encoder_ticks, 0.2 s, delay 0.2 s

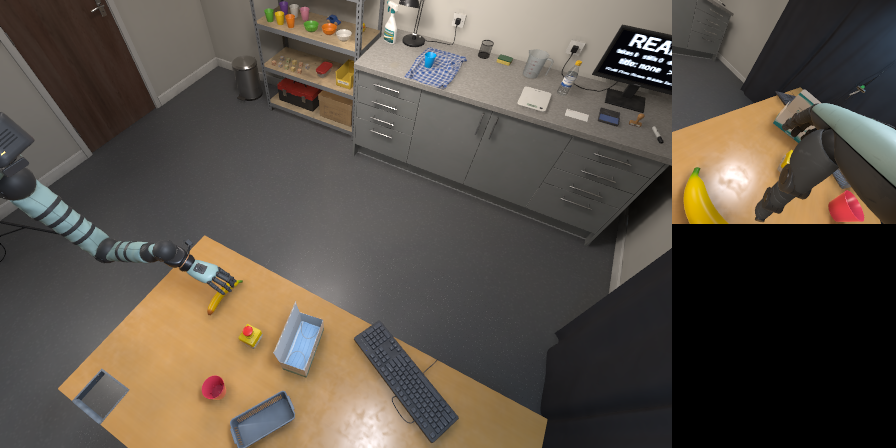R joints -15 17 102 -1 -70 0, 575 170 190, 20 5 -98, 94 26 21, 96, tips 15 -12 123, 26 105 124, 5 106 125, -16 106 122, -39 99 105. Torso joints 401. Base. Camera 1294 -169 1442, -30 51 -80, 87 50 0
1880,2238,3208,2038,1253,2052,96,15,-12,123,26,105,124,5,106,125,-16,106,122,-39,99,105,401,0,0,2048

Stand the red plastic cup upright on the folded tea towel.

1880,2238,3208,2036,1253,2054,96,16,-12,123,26,105,124,5,106,125,-16,106,122,-40,102,103,401,43,-109,2047
